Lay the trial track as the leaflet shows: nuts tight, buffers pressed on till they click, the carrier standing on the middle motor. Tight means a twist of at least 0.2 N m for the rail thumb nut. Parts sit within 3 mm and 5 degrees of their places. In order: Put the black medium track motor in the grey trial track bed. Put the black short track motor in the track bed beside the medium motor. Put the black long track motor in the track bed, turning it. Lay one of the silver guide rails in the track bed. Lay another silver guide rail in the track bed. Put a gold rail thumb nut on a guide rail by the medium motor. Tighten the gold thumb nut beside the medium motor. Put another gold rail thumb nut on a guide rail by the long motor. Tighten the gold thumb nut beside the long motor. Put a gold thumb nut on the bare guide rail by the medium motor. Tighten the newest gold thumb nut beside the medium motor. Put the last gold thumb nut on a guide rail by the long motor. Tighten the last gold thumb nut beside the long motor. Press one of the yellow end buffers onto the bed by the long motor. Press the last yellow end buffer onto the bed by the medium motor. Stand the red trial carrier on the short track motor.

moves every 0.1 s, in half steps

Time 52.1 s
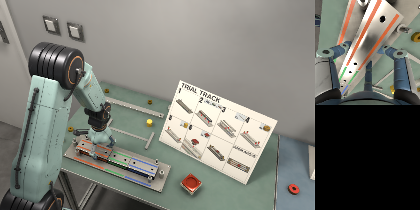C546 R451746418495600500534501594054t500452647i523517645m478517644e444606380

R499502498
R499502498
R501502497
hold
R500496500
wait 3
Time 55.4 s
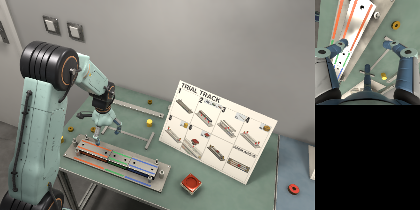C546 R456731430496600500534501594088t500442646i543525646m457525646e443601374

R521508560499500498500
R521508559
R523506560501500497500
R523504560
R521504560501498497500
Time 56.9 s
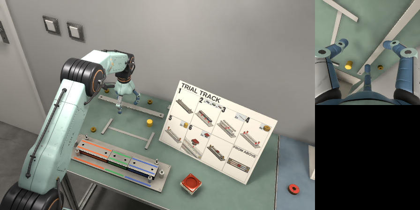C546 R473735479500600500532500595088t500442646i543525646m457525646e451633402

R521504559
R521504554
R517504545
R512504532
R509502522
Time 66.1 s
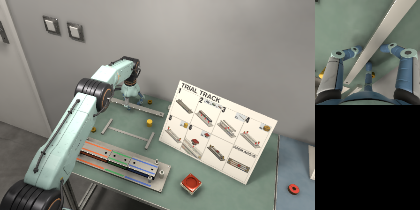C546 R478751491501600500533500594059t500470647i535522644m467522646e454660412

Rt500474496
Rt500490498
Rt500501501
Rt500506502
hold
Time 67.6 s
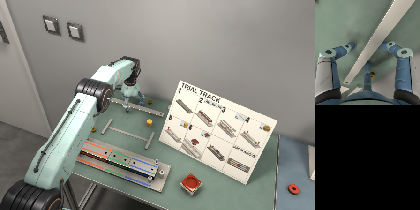C546 R478751491501600500533500594067t500459646i536520647m464521647e454661412

Rt500510503
Rt500513501
Rt500515499
Rt500516498
Rt500515498
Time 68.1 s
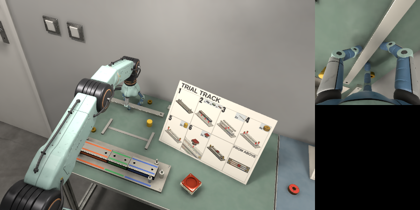C546 R478751491501600500533500594053t500479648i536521647m464521647e454661412

Rt500515497
Rt500516496
Rt500515494
Ri499496499m500495499
Rt500511495i499494499
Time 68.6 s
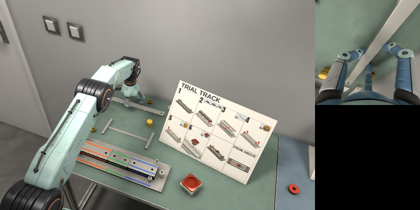C546 R478751491501600500533500594051t500488648i536525647m464525647e454661412

Rt500510496
Ri499493500m501493500
R500498500
R500494500
R502490499
R502486499
R500484500
R500484500
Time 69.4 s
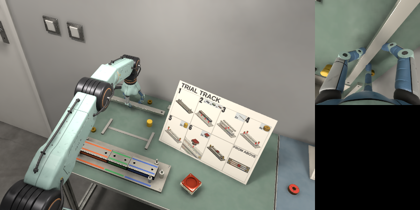C546 R478748491501600500533500594051t500487648i536525647m464525647e454659412

R500482500
R500484500
R500490500
hold
hold
R499492498
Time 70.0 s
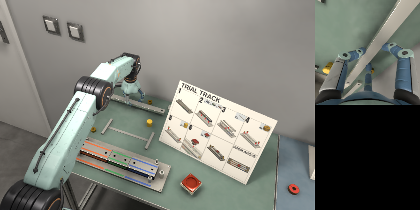C546 R478746491501600500533500594051t500487648i536525647m464525647e454658412

R498484494
R496478491
R496474489
R495466487
R495462482
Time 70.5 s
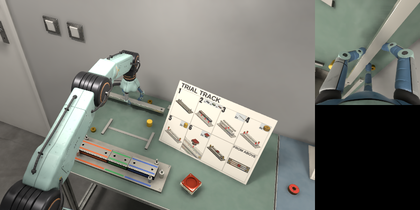C546 R478741489501600500533500594051t500487648i536525647m464525647e454651410

R492460473
R489464466
R486468458498500501500
R486474452
R486482452498500501500
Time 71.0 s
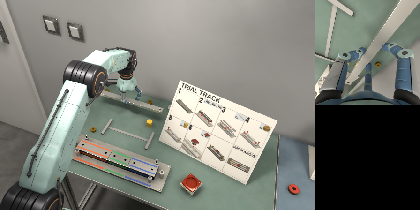C546 R475732479501600500533500594051t500487648i536525647m464525647e452635403

R484486453496500501500
R483490451
R483492451
R483494451498502501500
R485494450
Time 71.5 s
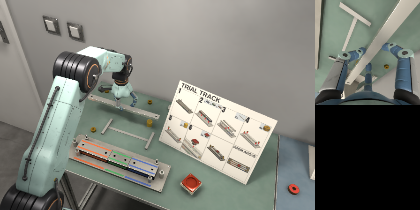C546 R470730466500600498533502594050t500487648i536525647m464525647e449623396

R485496450496500501500
R485498450
R482498449
R482498449498500501500
R486498447
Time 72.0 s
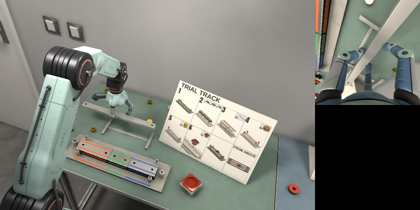C546 R466730452499600497533503594051t500487648i536525647m464525647e447614388

R491496448498500501500
R493494449
R495496448498500501500
R497498448496500501500
R498496449
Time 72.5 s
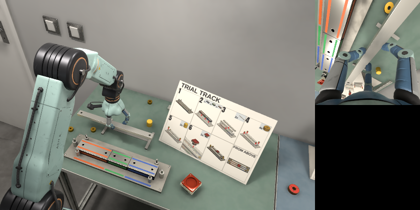C546 R464730438499600495533505594050t500487648i536524647m464525647e446607381

R497496448
R499496447498502501500
R501496448
R503496447498500501500
R502496445496500501500
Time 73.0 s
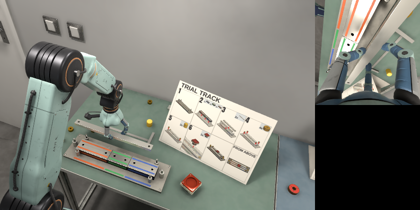C546 R464729424498600494534506594050t500487648i536525647m464525647e446601373

R503496447
R506498448
R506500448497500499500
R506502448
R506502448498500501500
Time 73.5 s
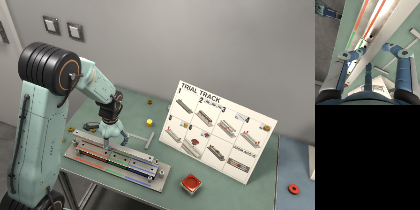C546 R465730409498600492534508594051t500487648i536525647m464525647e445597366

R505502451
R504502455
R503504464
R501504474
R500506483
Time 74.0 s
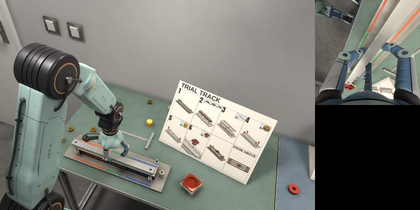C546 R466731398498600492534508594051t500487648i536525647m464525647e446595362

R501506491
R500504496
hold
hold
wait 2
R497500499
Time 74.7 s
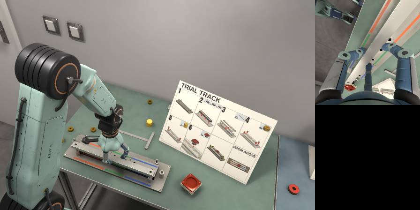C546 R466732397498600492534508594051t500487648i536525647m464525647e446596362

R497502499
R497504499
R500504500
R500504500
R500502500
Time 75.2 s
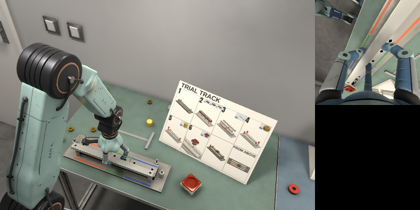C546 R466734397498600492534508594051t500487648i536525647m464525647e447596363

R500502500
R500502500
R500504500
R500504500
R500504500
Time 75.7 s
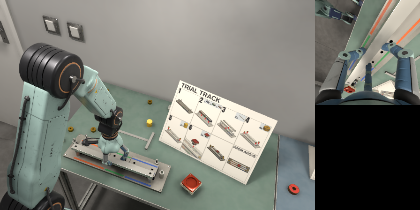C546 R466735397498600492534508594051t500487648i536524647m464525647e447597364

R500502500
R500502500
R500504500
R500506500
R499506498
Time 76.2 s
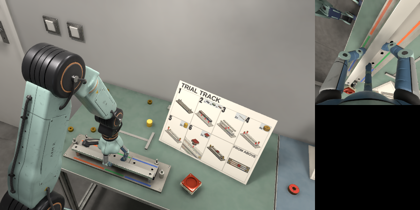C546 R466737397498600492534508594050t500487648i536524647m464525647e448598366

R499506498
R500498500
hold
hold
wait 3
R499498498502500499500
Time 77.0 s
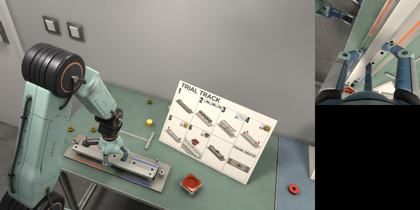C546 R466737397498600492534508594050t500487648i536525647m464525647e448598365

R501498497506500498500
R501500497507500497500
R501500497507500497500
R500502500
R500504500
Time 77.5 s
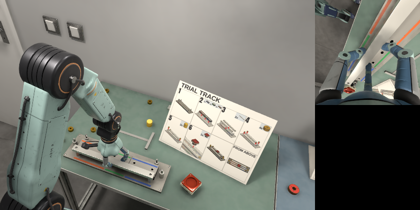C546 R466737397500600497534503594051t500487648i536525647m464525647e448597364

R500504500
R500504500
R500504500
R500504500
R500506500
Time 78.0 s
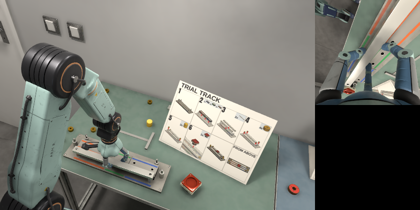C546 R466738397500600497534503594050t500487648i536525647m465524647e448597365

R500506500
R500498500
hold
hold
R500498500
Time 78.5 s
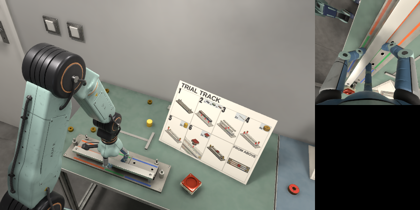C546 R466739397500600497534503594051t500487648i536525647m464525647e448598365

hold
hold
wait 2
R500500500501500502500
R500502500501500504500
R500502500
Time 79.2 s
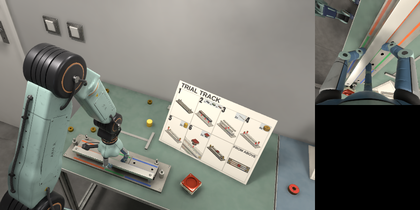C546 R466739397498600497534503594051t500487648i536524647m464525647e449598366

R500502500
R500502500
R500504500
hold
R500502500
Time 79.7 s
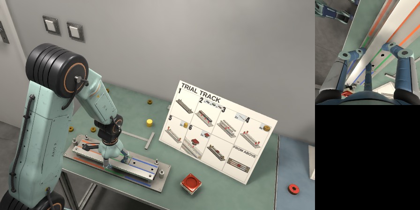C546 R466740397498600498534503594050t500487648i536524647m464525647e449598367

R500504500
hold
R500498500
hold
hold
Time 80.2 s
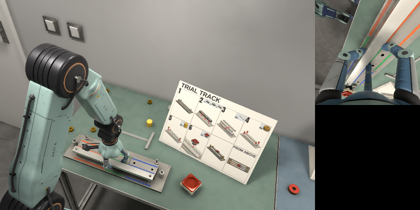C546 R466740397498600498534503594050t500487648i536524647m464525647e449598367

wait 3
R500500500t500509496i498495500m502495500
Rt500504498i500497500m500497500
R500502500t500499500i501500500m499500500
Rt500497500i502501500m497501500
Rt500496500i504502500m495503500
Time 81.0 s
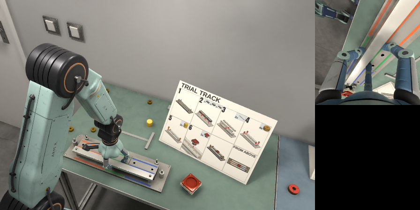C546 R466740397498600498534503594054t500485648i537525647m464525647e449598367

Rt500483499i513505500m487506500
Rt500463498i522510499m473512498
Ri519508499m469513497
Rt500478498i509503499m473511495
R500500500t500493499i499498499m495501499
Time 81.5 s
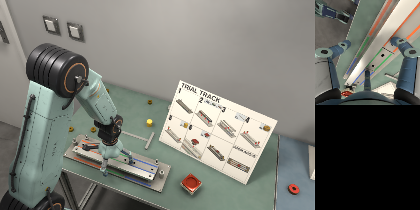C546 R466740397498600498534503594117t500447646i557534646m431539644e449599367

Rt500498500i494496500m509495502
Ri492495500m515492502
Ri492495500m514493501
Rm511494500
Rm509495500
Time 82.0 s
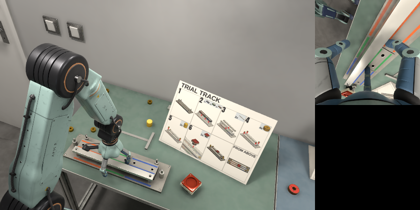C546 R466740397498600498534503594096t500446646i547527646m449529646e449599367

hold
hold
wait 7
R501500502
hold
R501498504
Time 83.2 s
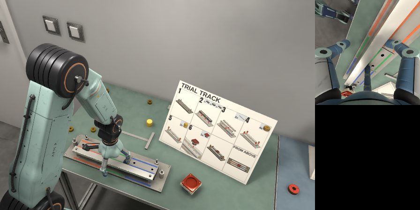C546 R466740397498600498534503594092t500446646i547527646m453527646e449599367

hold
hold
R500492500
R501482502
R501468502
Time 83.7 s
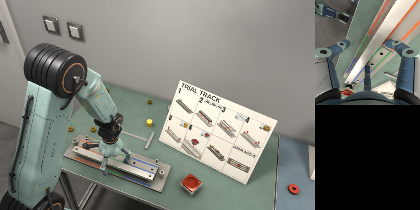C546 R466738398498600498534503594092t500446646i547527646m453527646e449598365

R502458506
R510454520
R517460534501502497500
R525480548501504491500
R531494557499504487500
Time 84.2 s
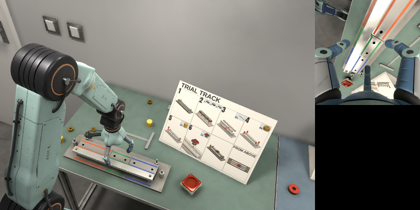C546 R470728404501600498535501594092t500446646i547527646m453527646e446595361

R531502559499506486500
R529504559501506485500
R529504559502506484500
R530502561502506484500
R529502559502506484500
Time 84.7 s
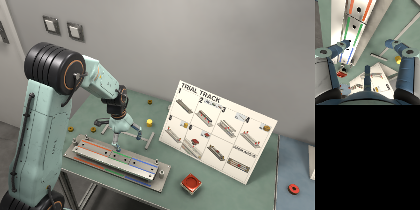C546 R479729421514599498540496591092t500446646i547527646m453527646e447600371

R528504560502506484500
R528506560502506484500
R528504560502506484500
R528502560502504484500
R526502556502504484500
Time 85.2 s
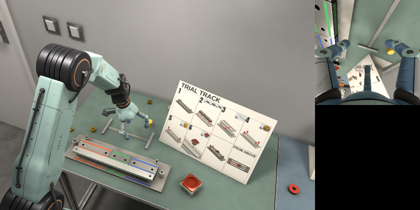C546 R487730437528596498544489589092t500446646i547527646m453527646e448608381

R526504556502506484500
R528506556502506484500
R529504557502506484500
R530502561502504484500
R531502559504504483500
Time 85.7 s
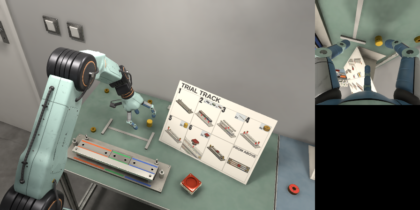C546 R495730453541591497547481586092t500446646i547527646m453527646e449617391

R531504557505504485500
R527504552504504488500
R522504545503502490500
R515502533
R511502522
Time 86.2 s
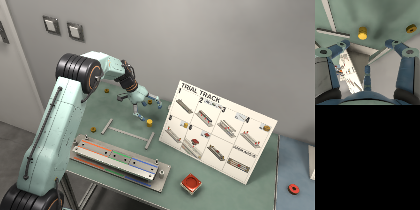C546 R502731466550587498547475585092t500446646i547527646m453527646e450627399

R506500510
R501500504500500500500
R500500500
hold
B501500500
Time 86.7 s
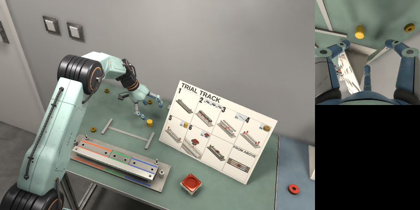C546 R502731467550587498547475585092t500446646i547527646m453527646e451628399

B510501500
R500500500 B524502500
B537502500
B542502499
B535502499
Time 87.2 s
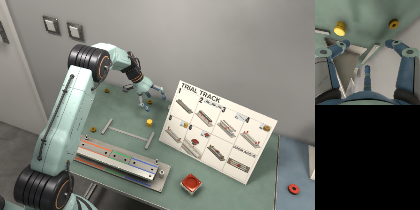C546 R507732483550587498547475585092t500446646i547527646m453527646e454628412

B520502500
hold
hold
hold
hold
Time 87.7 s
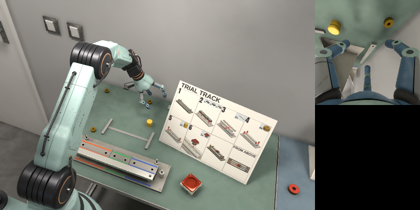C546 R507731485550587498547475585092t500446646i547527646m453527646e456628417

hold
hold
hold
R506502500t500503500i493496500m507496500
R514504503t500508500i489494500m511494500
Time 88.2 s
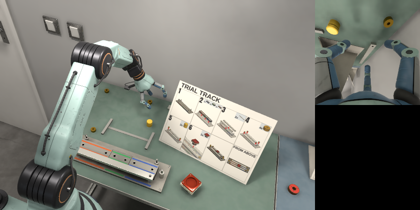C546 R508732485550587498547475585086t500448646i544525646m456525646e456628417

R521506505t500508500i489494500m511494500
R529508504t500511500i490494500m510494500
R532510505t500512500i490494500m510494500
R532510505t500512500i491495500m509495500
R532508505t500507500i496498500m504498500
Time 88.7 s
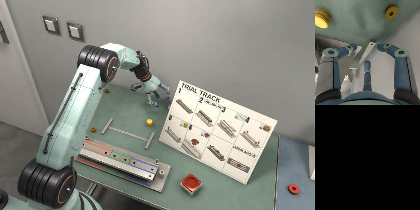C546 R516734486550587498547475585051t500465647i529517646m471516646e460632419

R533508507t500505500i497498500m503498500
R532510505t500503499i496498499m503498499
R534508504t500509497i488493496m512493496
R534510504t500504499i496498499m504498499
R532510505t500508498i491495497m509495497
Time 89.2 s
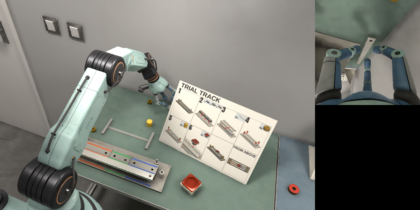C546 R525736488550587498547475585034t500473645i521512644m479512644e465637420

R532510505t500496502i506504503m494504503
R534510504
R532512505
R531514503
R526518501499500498500
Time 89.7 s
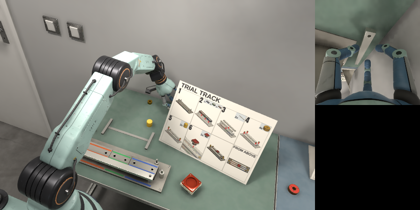C546 R534740489550587498547475585045t500469646i526516647m474516647e469644421

R519524499i501500500
R513520499
R508514499
R504506499
R502502499
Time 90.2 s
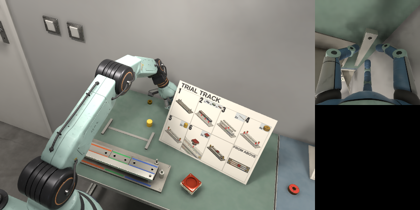C546 R536744488550586498547475585046t500469647i527515647m474516647e471648422

hold
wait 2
R501504502
R501508502
R501510502
R501512502
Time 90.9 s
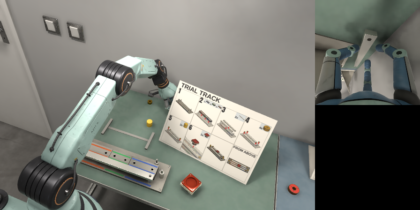C546 R537745489550586498547475585046t500469647i527515647m474516647e471649422

R500512500
R500510500
R500508500
R500508500
R502506499
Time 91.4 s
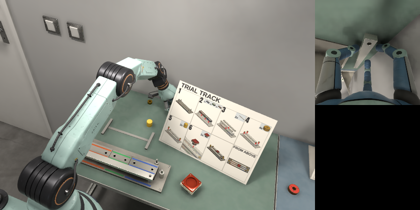C546 R537748489550586497547475585046t500469647i527515647m474516647e472651423

R502506499
R500506500
R500506500
R500504500
R500504500
R500506500
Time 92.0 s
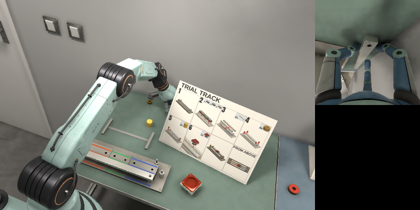C546 R537749489550586498547475585045t500470646i526516647m474516647e472652423

R500500500
hold
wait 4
Rt500497500i495497500
Rt500506500i494496502
Rt500507503i494496502
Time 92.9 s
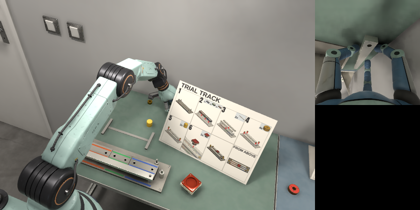C546 R537749489550586498547475585041t500471647i523513648m474516647e472652423

Ri494496501
Ri492496500
Ri491495499
Ri490494498
Ri491494497
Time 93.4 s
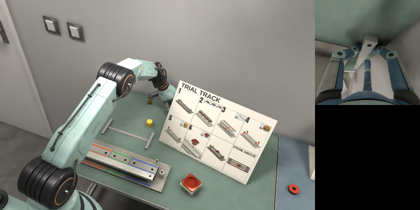C546 R537749489550586497547475585034t500475650i516510650m474516647e472651423

Rt500502500i493494497
Ri495494498
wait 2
R500502500i496494497
R500500500
R500498500
R497494499i496494498
R496492500i497494498
R494490502t500504499
